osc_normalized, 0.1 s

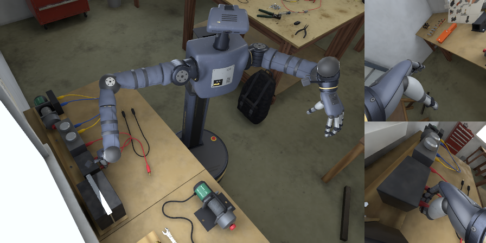R 251 -680 60, 10 -11 -99, -97 -21 -7, 10, tips 14 34 124, 23 58 126, 7 60 125, -10 43 56, -22 41 51. L 586 171 461, 0 0 -100, -100 0 0, 96, tips 15 12 123, 21 -106 124, 4 -106 125, -13 -107 122, -28 -104 102. Base. Camera 962 -593 1248, -56 26 -79, 36 93 5

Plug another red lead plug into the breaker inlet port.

[0.004, -0.006, 0.002, -0.017, 0.029, 0.000, 1.00, 0.000, 0.000, 0.000, 0.000, 0.000, 0.000, 0.000, 0.000, 0.000, 0.000, 0.000, 0.000, 0.000, 0.000, 0.000, 0.000, 0.000, 0.000, 0.000, 0.000, 0.000, -1.00, 0.000, 0.000, 0.000, 0.000, 0.000, 0.000, 0.000, 0.000, 0.000, 0.000, 0.000, 0.000, 0.000, 0.000, 0.000, 0.000, 0.000, 0.000]
